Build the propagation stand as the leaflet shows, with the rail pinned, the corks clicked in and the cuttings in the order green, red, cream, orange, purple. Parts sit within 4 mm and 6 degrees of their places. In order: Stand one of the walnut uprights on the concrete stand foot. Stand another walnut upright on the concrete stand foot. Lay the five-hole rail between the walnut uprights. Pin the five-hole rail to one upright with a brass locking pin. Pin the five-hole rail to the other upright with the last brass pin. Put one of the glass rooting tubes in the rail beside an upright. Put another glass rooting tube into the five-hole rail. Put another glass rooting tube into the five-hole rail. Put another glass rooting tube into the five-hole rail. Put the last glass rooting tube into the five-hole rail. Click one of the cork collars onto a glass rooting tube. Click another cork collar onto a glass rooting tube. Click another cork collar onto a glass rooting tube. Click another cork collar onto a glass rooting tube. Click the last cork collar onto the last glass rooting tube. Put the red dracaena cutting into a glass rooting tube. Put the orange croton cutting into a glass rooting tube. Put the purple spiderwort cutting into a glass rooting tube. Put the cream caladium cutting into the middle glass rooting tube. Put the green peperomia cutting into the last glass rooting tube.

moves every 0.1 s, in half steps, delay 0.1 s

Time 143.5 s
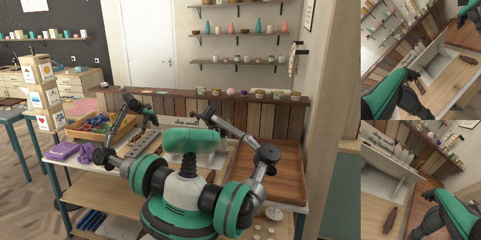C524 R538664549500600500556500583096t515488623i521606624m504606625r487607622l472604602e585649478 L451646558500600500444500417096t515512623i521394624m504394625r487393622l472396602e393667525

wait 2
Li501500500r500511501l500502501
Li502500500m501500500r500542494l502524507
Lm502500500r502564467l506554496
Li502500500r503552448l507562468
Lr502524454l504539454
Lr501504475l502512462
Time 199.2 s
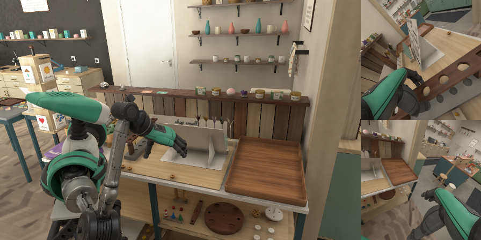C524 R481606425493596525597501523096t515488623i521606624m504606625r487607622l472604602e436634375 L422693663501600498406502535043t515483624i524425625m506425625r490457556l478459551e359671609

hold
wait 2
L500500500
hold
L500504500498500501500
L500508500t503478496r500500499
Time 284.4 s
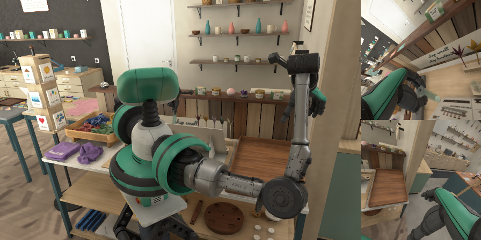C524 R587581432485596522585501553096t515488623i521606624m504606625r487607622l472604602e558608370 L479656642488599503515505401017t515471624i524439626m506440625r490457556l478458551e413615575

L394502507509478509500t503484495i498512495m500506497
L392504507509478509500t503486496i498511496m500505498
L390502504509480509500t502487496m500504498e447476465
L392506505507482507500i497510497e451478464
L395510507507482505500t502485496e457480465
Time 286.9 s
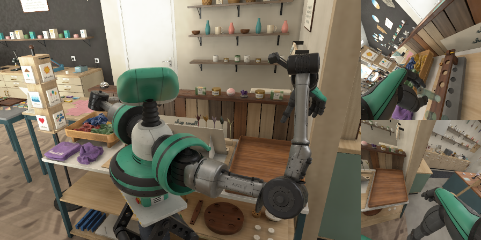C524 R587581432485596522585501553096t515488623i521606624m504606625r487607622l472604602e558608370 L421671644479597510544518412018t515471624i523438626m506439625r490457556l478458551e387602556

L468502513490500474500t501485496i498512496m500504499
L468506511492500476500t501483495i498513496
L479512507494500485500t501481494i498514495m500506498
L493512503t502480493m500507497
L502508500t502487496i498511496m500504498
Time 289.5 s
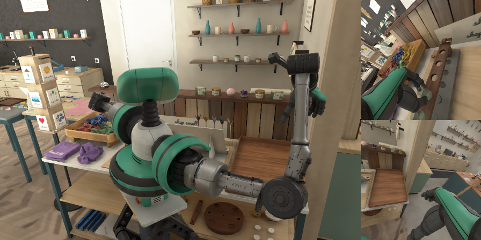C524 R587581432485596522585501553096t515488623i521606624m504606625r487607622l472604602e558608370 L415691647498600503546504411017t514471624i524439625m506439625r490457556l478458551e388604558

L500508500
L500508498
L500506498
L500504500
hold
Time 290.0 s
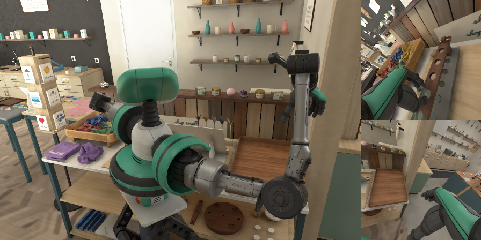C524 R587581432485596522585501553096t515488623i521606624m504606625r487607622l472604602e558608370 L415693647498600503546504411017t514471624i524439625m506439625r490457556l478458551e389605558

hold
hold
Lt502493498i499505498m500502499
Lt499500500i500501500m500501500
Lt500501500i500499500m500499500
Lt500501500i500498500m500498500
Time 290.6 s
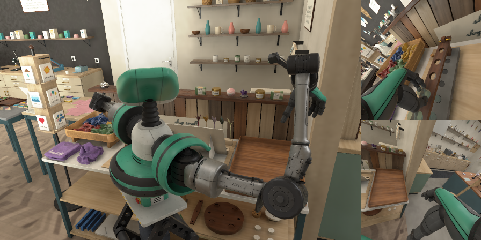C524 R587581432485596522585501553096t515488623i521606624m504606625r487607622l472604602e558608370 L414694647498600503546504411019t514473624i524438626m506439625r490457556l478458551e389605558

Lt500502500i500498500m500497500
Lt500502500i500497500m500497500
Lt500508500i499490500m500490500r500502503l500501501
Lt501507500i499490500m500490500r500503504l501502505
Lt501504500r500502506l500501504
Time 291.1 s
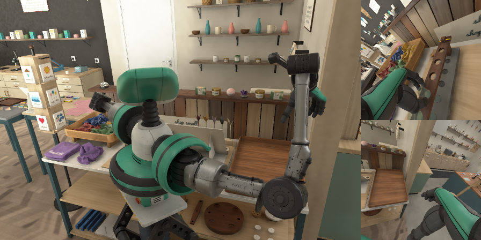C524 R587581432485596522585501553096t515488623i521606624m504606625r487607622l472604602e558608370 L415694647498600503546504411032t514478624i524431626m506432625r490458557l478459552e389605558

Ll500501503
Ll500500502
Lr500500502
Lr500500502l500500502
Lr500500502
Lr500500502l500500502
Lr500500502
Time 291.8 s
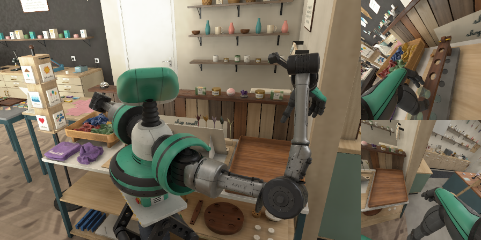C524 R587581432485596522585501553096t515488623i521606624m504606625r487607622l472604602e558608370 L415694647498600503546504411039t515480624i523426626m506426625r490460565l478460558e389605558

hold
L500486500
L502462498l501501501e486498486
L516448499497502504500
L542448501492502511500
L570460503489502516500
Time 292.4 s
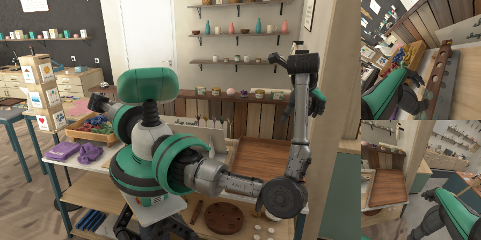C524 R587581432485596522585501553096t515488623i521606624m504606625r487607622l472604602e558608370 L416687647497600503546504411039t515480624i523426626m506426625r490460566l479461560e387604556

L594478505489504518500
L607492505489506516500
L609500501490506515500
L608504497492506511500
L608506493492508509500
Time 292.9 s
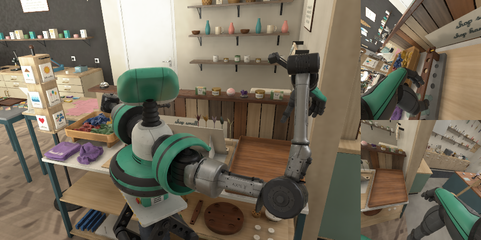C524 R587581432485597522585501553096t515488623i521606624m504606625r487607622l472604602e558608370 L443681647481598492541501409039t515480624i523426626m506426625r490460566l479461560e405613571

L607508491493510507500
L605512491495510503500
L603514490496512499500
L603514488496514497500
L602512486499514494500e561514512
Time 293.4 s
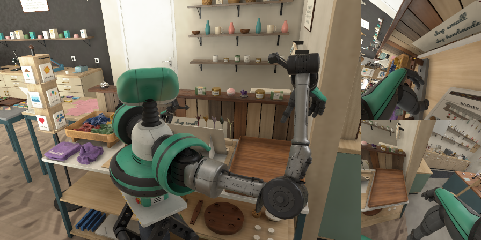C524 R587581432485597522585501553096t515488623i521606624m504606625r487607622l472604602e558608370 L472684645477597489532497405039t515480624i523426626m506426625r490460566l479461560e424621578

L602510484502514490500e557506509
L602506482504516486500e552510506
L602506480505518485500
L602506480505518485500
L600504482505518483500
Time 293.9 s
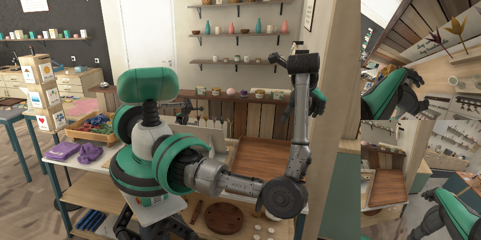C524 R587581432485596522585501553096t515488623i521606624m504606625r487607622l472604602e558608370 L498687641484598493519496402039t515480624i523426626m506426625r490460566l479461560e436623579

L598504481507516481500
L597506479507514483500
L597506477506512487500
L599504478
L588508482
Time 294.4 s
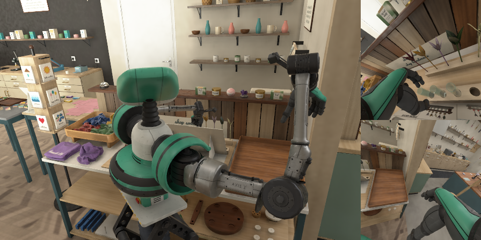C524 R587581432485597522585501553096t515488623i521606624m504606625r487607622l472604602e558608370 L528689636498600500504500400039t515480624i523426626m506426625r490460566l479461560e454628577

L563520486
L536522492
L513512496
hold
hold
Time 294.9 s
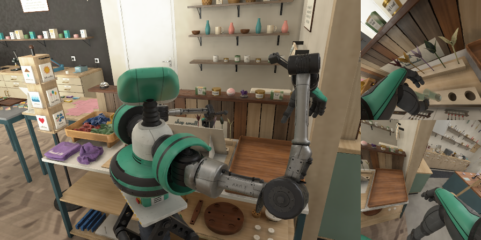C524 R588581432485596522585501553096t515488623i521606624m504606625r487607622l472604602e558608370 L541692633499600500504500400039t515480624i523426626m506426625r490460566l479461560e464631573

hold
L502518500e504500499
L502536500
L502540500
L502532502
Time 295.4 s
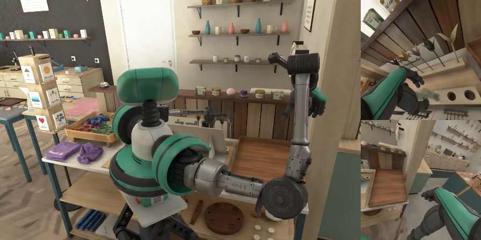C524 R587581432485596522585501553096t515488623i521606624m504606625r487607622l472604602e558608370 L541697633499600500504500400039t515480624i523426626m506426625r490460566l479461560e466632573

L500516500
hold
L498500500
L500500500
hold
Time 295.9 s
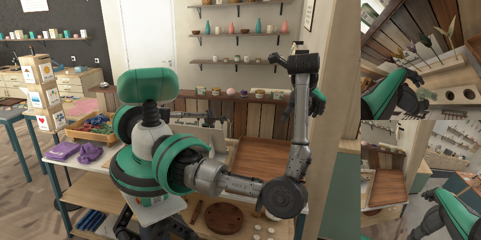C524 R587581432485596522585501553096t515488623i521606624m504606625r487607622l472604602e558608370 L541700634499600500504500400039t515480624i523426626m506426625r490460566l479461560e467633572

Lt500498500i500504499m500502500
Lt500495500i500506499m500504500
L500500502i500506500m500504500
Lt500496500m500504500
Lt500496500i500504500m500504500
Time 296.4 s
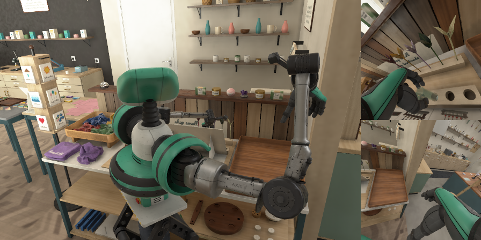C524 R587581432485596522585501553096t515488623i521606624m504606625r487607622l472604602e558608370 L541701634499600500504500400029t515475624i523432625m506431625r490460566l479461560e467633572

Li500505500m500504500
Lt500496500i500505500m500504500
Lt500496500i500505500m500504500
Lt500496500i500505500m500504500
L498500500500500502500t499500500i500501500m501500500
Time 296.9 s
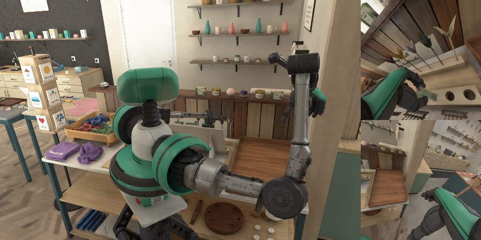C524 R587581432485596522585501553096t515488623i521606624m504606625r487607622l472604602e558608370 L541701634499600500504500400021t515472625i524438626m506435625r490460566l479461560e467633572

Lt500492498i500503499m500503499r500500499l500500499
Lt501484495i499507497m500506497r500500497l500500497
Lt502478493i498510497m499510496l501500497
Li498509497r500500497
Li498510497m499511496r500500497l501499497
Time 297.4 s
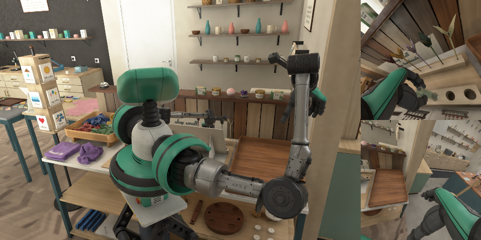C524 R587581432485596522585501553096t515488623i521606624m504606625r487607622l472604602e558608370 L541701634498600500504500400017t515470624i524439625m506436625r490460563l479461557e467633572

hold
Lr500500497
Lt502480493r500500497l500500498
hold
Lr500499497l500500498
L500496500
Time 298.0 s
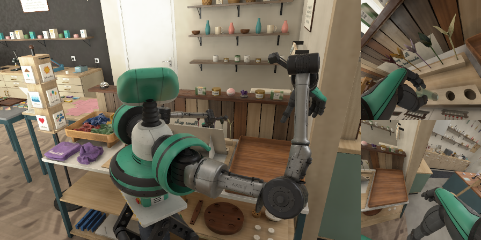C524 R587581432485596522585501553096t515488623i521606624m504606625r487607622l472604602e558608370 L541701634498600500504500400017t515469624i523440625m505437625r490460559l479460553e467633572

L502476500
L502456500r499499499l500499499
L500444502
L498440502
L496424501496494497500i499510496m500511495r500498499l500499499
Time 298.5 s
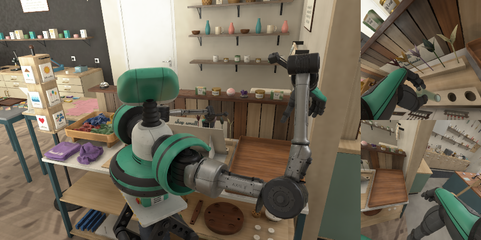C524 R587581432485596522585501553096t515488623i521606624m504606625r487607622l472604602e558608370 L541691634498600500504500400016t516469624i523440625m505436625r490458557l479459551e465629574

L491408505495488495500e486464510
L480396509491484492500e480456513
L463396514487480490500t500483495i498508498m500510497e471460514
L448402520485476490500t500481494i498508497m500511496e469464513
L439406527485472490500t501480494i498509497
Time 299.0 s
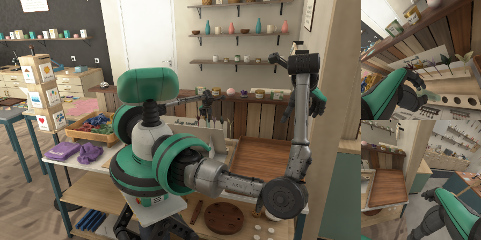C524 R587581432485596522585501553096t515488623i521606624m504606625r487607622l472604602e558608370 L535666636506600493517492402016t516469624i524441625m506436625r490457556l478458551e458619577

L424422530485470490500t501480493
L409438534485468490500
L401454535487466494500
L401464535490466496500
L399474534492468499500
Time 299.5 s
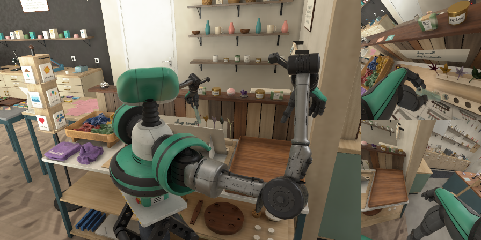C524 R587581432485596522585501553096t515488623i521606624m504606625r487607622l472604602e558608370 L515649643517597485541479411015t515469624i524441625m506437625r490457556l478458551e449614579

L396486532493472503500
L396494532497474508500
L397498534498474510500
L396504530500478512500
L395510525504480515500
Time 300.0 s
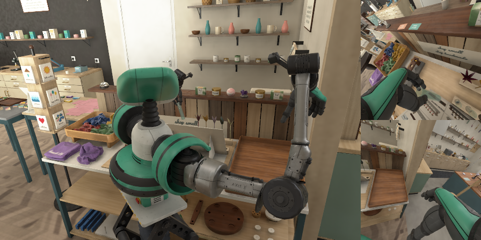C524 R587581432485596522585501553096t515488623i521606624m504606625r487607622l472604602e558608370 L484645653518597486566478429015t515469624i524441625m506436625r490457556l478458551e435613580

L396514520505482517500
L396516516507486519500
L394520515509490522500
L394524517510492524500
L397528512514494527500
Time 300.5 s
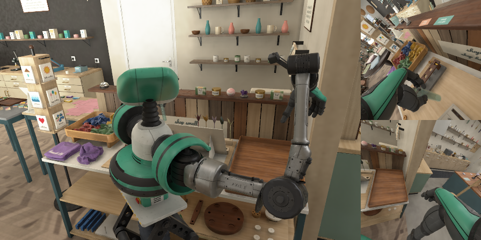C524 R587581432485596522585501553096t515488623i521606624m504606625r487607622l472604602e558608370 L454650658502600494578495438015t515469624i524441625m506436625r490457556l478458551e421614577

L402530504516498527500
L407536499516502527500
L416544494514502525500m500512495
L444548495511502518500
L472546497506504511500
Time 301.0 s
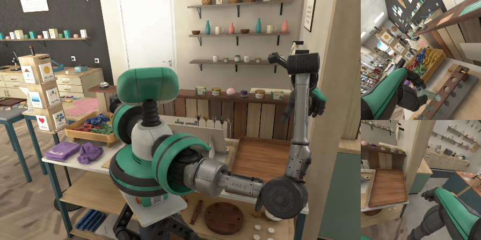C524 R587581432485596522585501553096t515488623i521606624m504606625r487607622l472604602e558608370 L428660659478597507576522439015t515469624i524441625m506437625r490457556l478458551e406612571

L490540498503502505500
L498532498
L500518498
L500506500
hold
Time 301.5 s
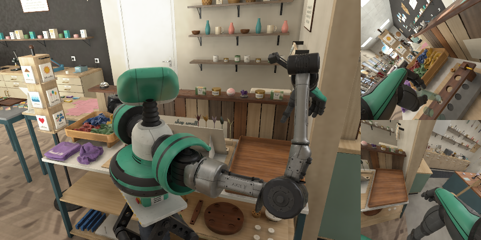C524 R587581432485596522585501553096t515488623i521606624m504606625r487607622l472604602e558608370 L426669659475596510575526439015t515469624i524441625m506437625r490457556l478458551e406613571

hold
L502504500497500504500
L502510500495498507500
L502514500495498505500
L500510500
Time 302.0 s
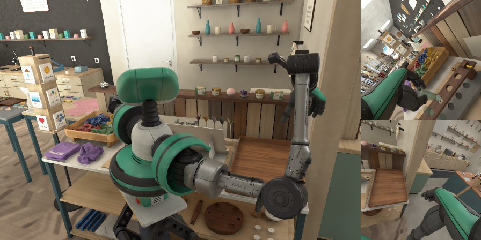C524 R587581432485596522585501553096t515488623i521606624m504606625r487607622l472604602e558608370 L426670659472596507574527439015t515469624i524441625m506437625r490457556l478458551e407614572

L500506498498500498500
L500500498499500496500
L498496500497500493500
L493496503496500489500
L482500509493500481500
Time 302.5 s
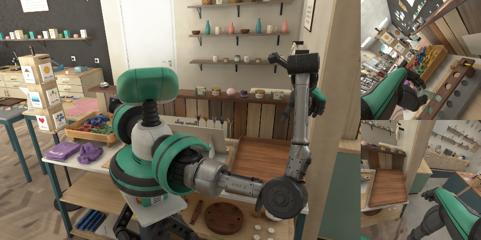C524 R587581432485596522585501553096t515488623i521606624m504606625r487607622l472604602e558608370 L426671659477597505576521438015t515469624i524441625m506437625r490457556l478458551e407614572

L472500512492500476500
L466502513490500474500
L468506511490500476500
L481510507494500485500
L494514501
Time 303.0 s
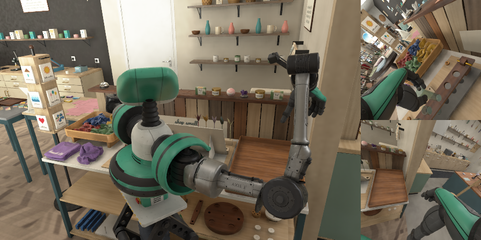C524 R587581432485596522585501553096t515488623i521606624m504606625r487607622l472604602e558608370 L420673661496600497578501438015t515469624i524441625m506437625r490457556l478458551e404612570

hold
hold
L500500500
L500500500m500513494
hold
hold
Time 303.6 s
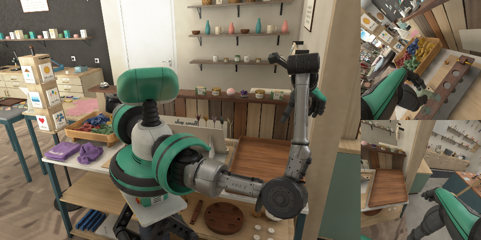C524 R587581432485596522585501553096t515488623i521606624m504606625r487607622l472604602e558608370 L419675661497600497578500437015t515469624i524441625m507437625r490457556l478458551e404612570

L502490500
L502482500
L500478500
L500478500
L500478500
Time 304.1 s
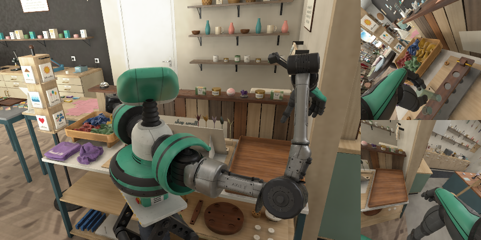C524 R587581432485596522585501553096t515488623i521606624m504606625r487607622l472604602e558608370 L420671661497600497578500437015t515469624i524441625m507437625r490457556l478458551e403611570

L500480498
L498480498
L500480500
L509488497503500507500
L517498493508500513500
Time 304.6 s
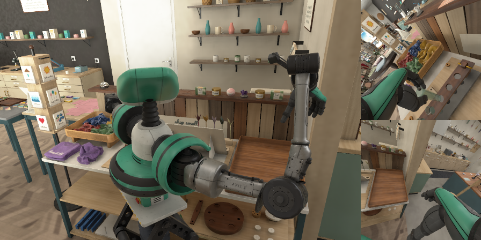C524 R587581432485596522585501553096t515488623i521606624m504606625r487607622l472604602e558608370 L420666661497600497578501437015t515469624i524441625m507437625r490457556l478458551e403611570

L526506492513500518500
L530508491515502521500
L530510491513502520500
L526508492512500516500
L515506496507500509500
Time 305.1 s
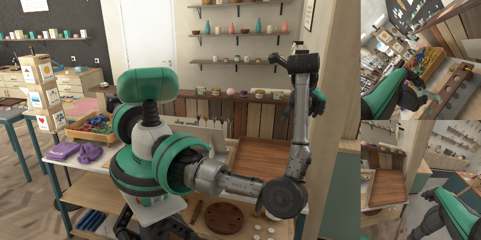C524 R587581432485596522585501553096t515488623i521606624m504606625r487607622l472604602e558608370 L427668659478597510575523438015t515469624i524441625m507437625r490457556l478458551e405612571

L504502499501500504500
hold
L500498500
L500500500
L500506498497498506500
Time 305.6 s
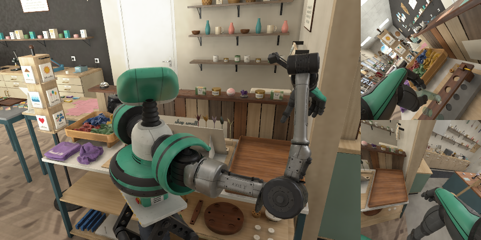C524 R587581432485596522585501553096t515488623i521606624m504606625r487607622l472604602e558608370 L427668659476597510575525439015t515469624i524441625m507437625r490457556l478458551e406613571

L500514498494496511500
L502514498
L503510496
L501504496498500500500
L501500496498500498500
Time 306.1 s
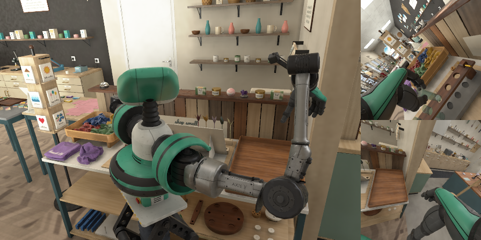C524 R587581432485596522585501553096t515488623i521606624m504606625r487607622l472604602e558608370 L428671658471596507575527439015t515469624i524441625m507437625r490457556l478458551e409615573

L498498500497500491500
L491496503496500487500
L480496509493500483500
L472500512490500476500
L468504513490500474500
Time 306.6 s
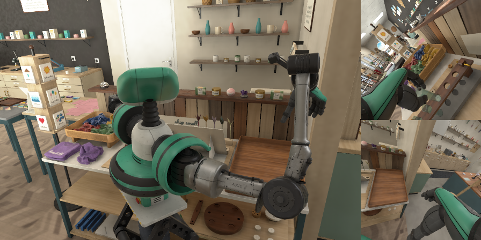C524 R587581432485596522585501553096t515488623i521606624m504606625r487607622l472604602e558608370 L424671659485599501578513438015t515469624i524441625m507437625r490457556l478458551e406613571

L470508511492500476500
L478516509494500485500
L491522505
L500522502
L502520500
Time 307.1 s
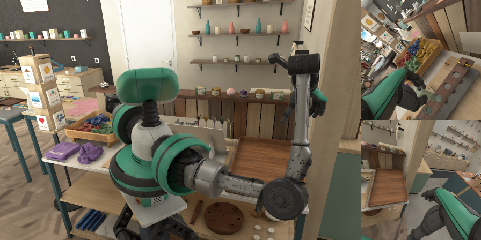C524 R587581431485596522585501553096t515488623i521606624m504606625r487607622l472604602e558608370 L420672661497600498578501438015t516469624i524441625m507437624r490457556l478458551e404612570

Lt502480494i498507498
hold
hold
L500510498
L500500498
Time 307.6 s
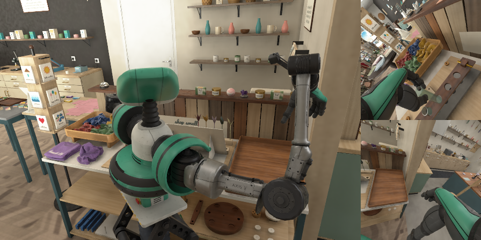C524 R587581431485596522585501553096t515488623i521606624m504606625r487607622l472604602e558608370 L420672661497600498578501438015t517469624i523440625m507437624r490457556l478458551e404612570

L500494500t499481493i499509497
L500488500
L502482498502500502500
L507480497503500507500
L513490494508502513500
